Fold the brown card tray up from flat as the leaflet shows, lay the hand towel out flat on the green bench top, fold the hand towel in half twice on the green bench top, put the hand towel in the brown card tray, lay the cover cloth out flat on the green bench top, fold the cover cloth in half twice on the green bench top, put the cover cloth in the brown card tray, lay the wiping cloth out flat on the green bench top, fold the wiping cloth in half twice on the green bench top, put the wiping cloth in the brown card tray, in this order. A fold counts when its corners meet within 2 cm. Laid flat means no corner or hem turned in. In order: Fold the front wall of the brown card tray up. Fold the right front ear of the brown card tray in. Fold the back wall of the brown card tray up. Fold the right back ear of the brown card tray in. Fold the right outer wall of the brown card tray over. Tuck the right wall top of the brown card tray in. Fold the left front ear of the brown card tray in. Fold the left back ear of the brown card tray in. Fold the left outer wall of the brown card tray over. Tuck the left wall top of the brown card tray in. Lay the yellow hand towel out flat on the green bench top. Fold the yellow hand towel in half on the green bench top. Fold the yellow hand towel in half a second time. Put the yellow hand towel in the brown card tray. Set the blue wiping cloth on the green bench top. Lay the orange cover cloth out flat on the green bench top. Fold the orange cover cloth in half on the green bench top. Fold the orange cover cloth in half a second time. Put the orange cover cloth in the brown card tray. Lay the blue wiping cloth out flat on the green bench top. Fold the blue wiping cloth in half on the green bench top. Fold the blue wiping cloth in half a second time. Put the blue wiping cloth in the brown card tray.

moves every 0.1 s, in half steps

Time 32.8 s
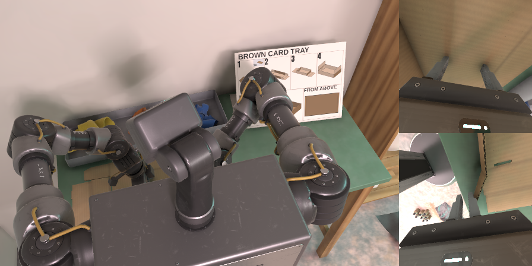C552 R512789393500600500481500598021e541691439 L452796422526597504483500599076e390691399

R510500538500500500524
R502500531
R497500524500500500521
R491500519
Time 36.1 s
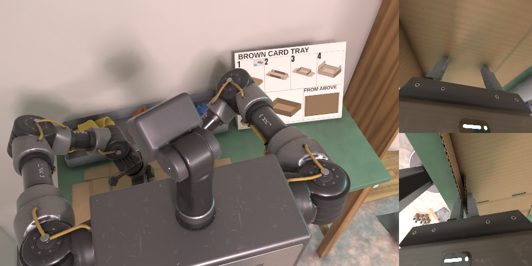C552 R486789400500600502482498598010e524688435 L453796422526597504483500599076e390691399

R498502496494498500515
R498502499494498500526
R505500512
R511502520497500500516
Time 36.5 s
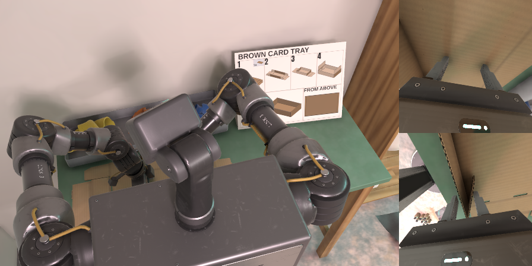C552 R486789400500600500482500598036e525689435 L453796422526597504483500599076e390691399

R518502521
R527502521500500500516
R534502519
R540502519500500500510
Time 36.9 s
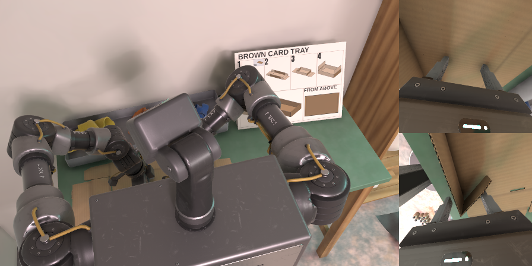C552 R491789403500600500481500598066e531688437 L453796422526597504483500599076e390691399

R543500511
R546500505500500500504e536492510
R545502500
R542502497
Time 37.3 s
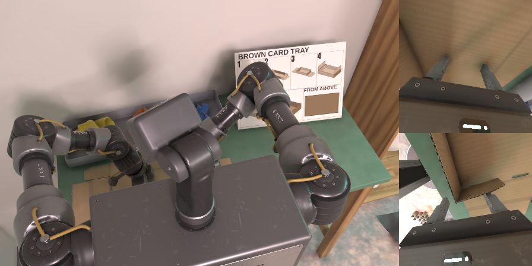C552 R500789404500600501481499598080e539687439 L453796422526597504483500599076e390691399

R541502493
R536502492
R521502494
hold
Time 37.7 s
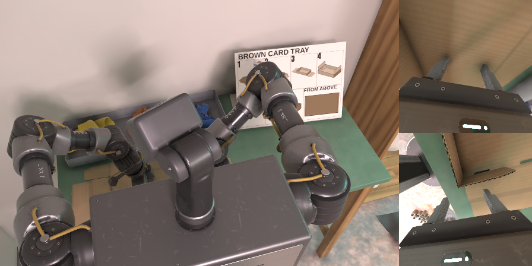C552 R508789402500600500481499598080e544688440 L453796422526597504483500599076e390691399

hold
hold
hold
R497500521498500499503 L497506503
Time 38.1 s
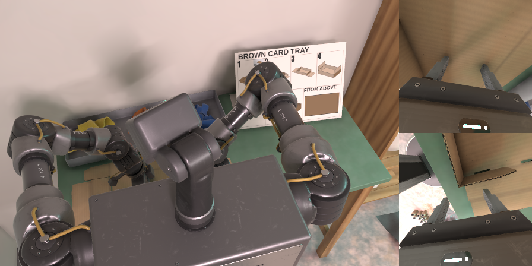C552 R507789402500600500481500598080e544688440 L453796422526597504483500599076e390691399

R494500543498500499507 L497498500
R489500562 L498492499
R488500566500500500505 L502488491500500500507
R484498576 L507490474e497492500
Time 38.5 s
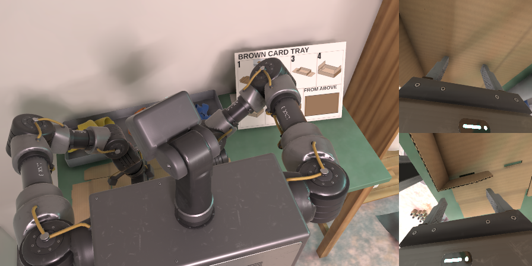C552 R506789413501600500482501598092e547685441 L452795421526597504483500599076e389690399

R482498585502500501506 L510496455500498500514
R478498595 L511500448
R476502598500500500506 L509502453500498500500
R464502596 L506506468500498500500
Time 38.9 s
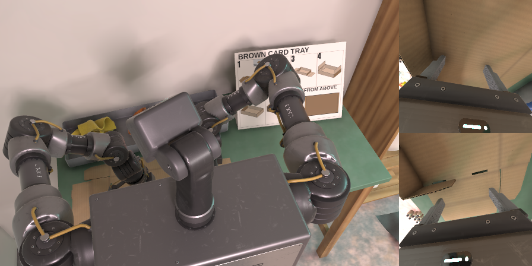C552 R501789431500600500481500598104e549682442 L454795412525597505482500598090e388691398

R452504588497500500504e456494496 L503512484
R433506574497500500500 L501518496
R420508558496500499500 L500520500
R423510539496500499500 L500516500
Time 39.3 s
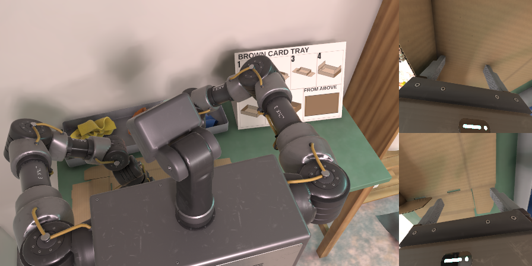C552 R489790447501600497481503598108e536683440 L455796410525597505481500598090e387693397

R439516527497500500500
R462526520
R475532513
R489528506
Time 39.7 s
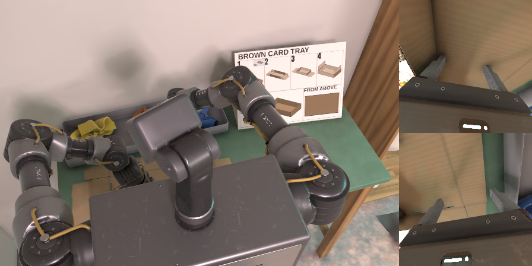C552 R480793451501600495481505598108e525688436 L455796410526597505481500598090e387693397

R496520502
R500512503
R502510501
hold
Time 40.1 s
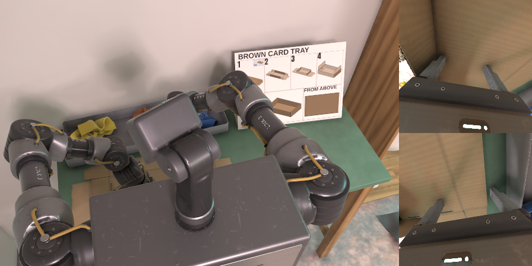C552 R479797451501600496481504598108e524690435 L455796410525597505481500598090e387693397

R502504501
hold
hold
R503504497
R502504494
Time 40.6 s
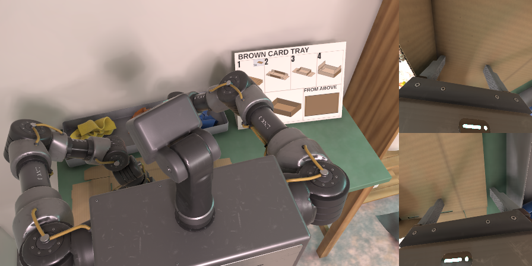C552 R479797451501600496481504598108e524690435 L455796410525597505481500598090e387693397

R504504490
R504504490
R504504490
R502504491
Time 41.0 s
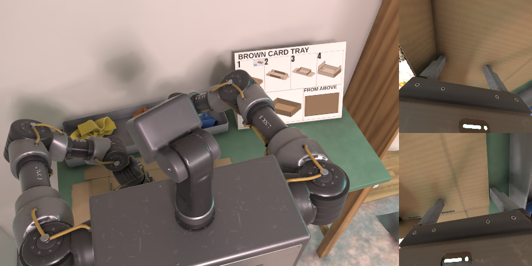C552 R480797450501600497481503598108e525690435 L455796410525597505481500598090e387693397

hold
R501502493
hold
R501498493
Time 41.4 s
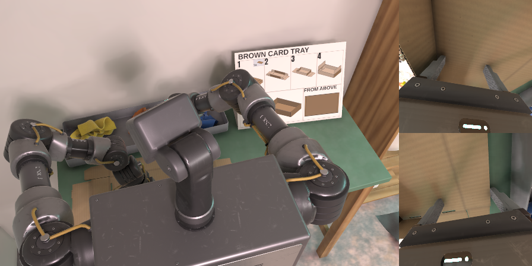C552 R480797449501600497482503598109e526690435 L455796410525597505481500598090e387693397

R501496496
R500494497
R500494497
R500492497
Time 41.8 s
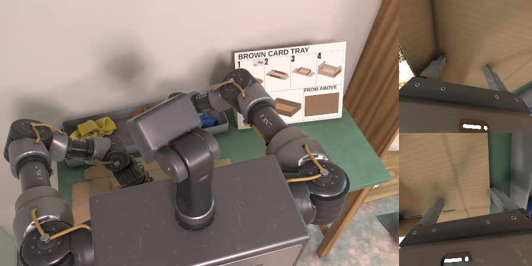C552 R480796449501600496482504598109e526689436 L455796410525597505481500598090e387693397

R500490497
R498486496
R500484494
R500484497
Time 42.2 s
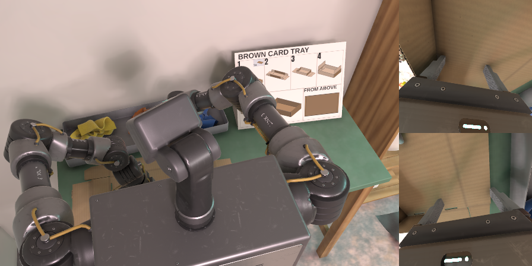C552 R480794448501600496481504598108e527687436 L455796410525597505481500598090e388693397

R501486498
R500486497
R501484496
R500484494
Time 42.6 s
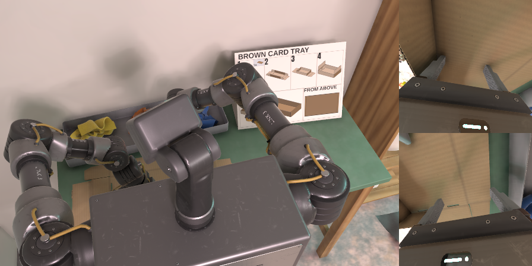C552 R480790447501600496481504598108e528685437 L455796410525597505481500598090e388693397

R501486493
R501486493
R502488491
R502490491
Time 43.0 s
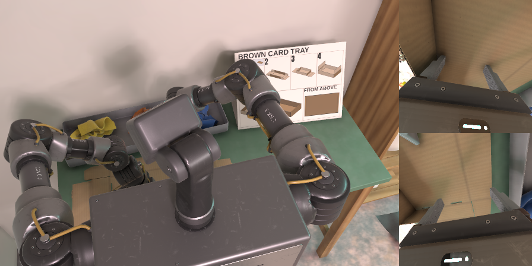C552 R481787445501600496481504598108e529682438 L455796410525597505481500598090e388693397

R501494496
hold
hold
hold
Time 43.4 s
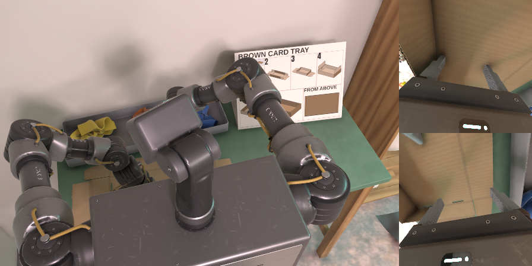C552 R481786444501600496482504598108e530682438 L455796410525597505481500598090e388693397

R497512519
R495522533
R494530534
R496534526
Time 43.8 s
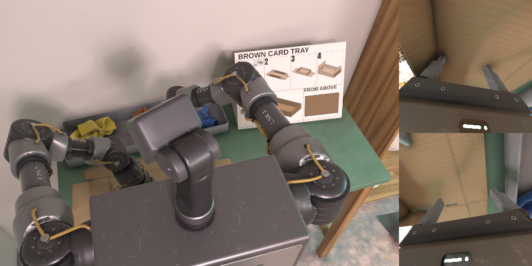C552 R480791449501600495481505598108e527684437 L455796410525597505481500598090e388693397

R498538514
R501536508
R499528504
R497518503500500500500
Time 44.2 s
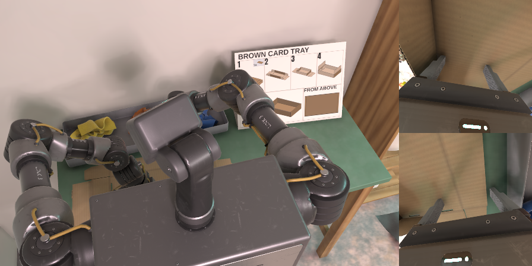C552 R480797451501600496482505598108e525690435 L455796410525597505481500598090e388693397

R500510497
R502504494
R502504491
R504504490
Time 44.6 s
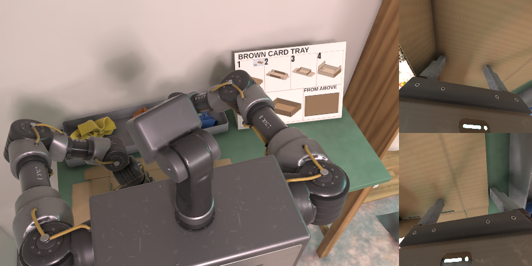C552 R480797450501600496482504598108e525690435 L455796410525597505481500598090e388693397

R502504489
R502504491
R501504493
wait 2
R501502496
R501500496
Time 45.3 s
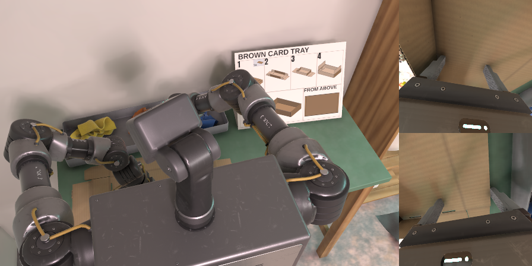C552 R480797449501600497482503598109e526690435 L455796410525597505481500598090e387693397

R501494496
R501490496
hold
hold
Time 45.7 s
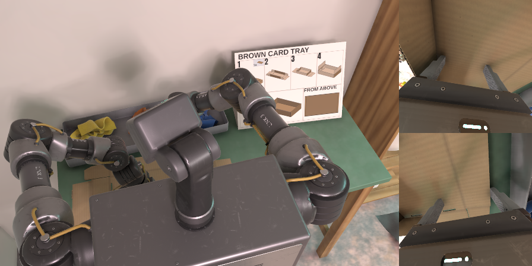C552 R480796449501600496482504598109e526689436 L455796410525597505481500598090e387693397

hold
R500496494
R500492494
R500488494
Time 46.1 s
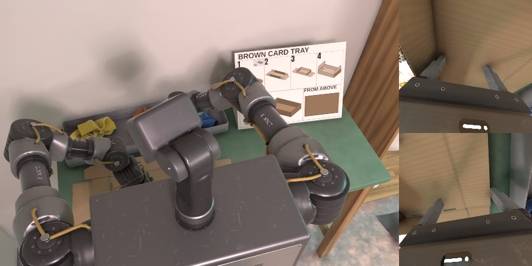C552 R480795449501600496482504598109e526689436 L455796410525597505482500598090e387693397

R501486493
R499484492
R501482490
R501482496
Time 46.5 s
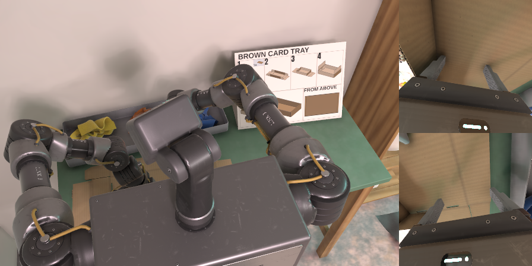C552 R481792447501600496482504598108e527686437 L455796410525597505482500598090e388693397

R501484496
R500484494
R501486493
R502486491
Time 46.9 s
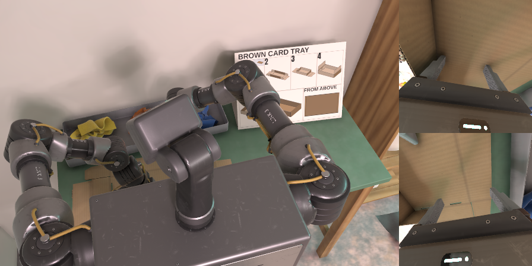C552 R481788445501600496482504598108e529684438 L455796410526597505482500598090e388693397

R502488491
R501494496
hold
hold
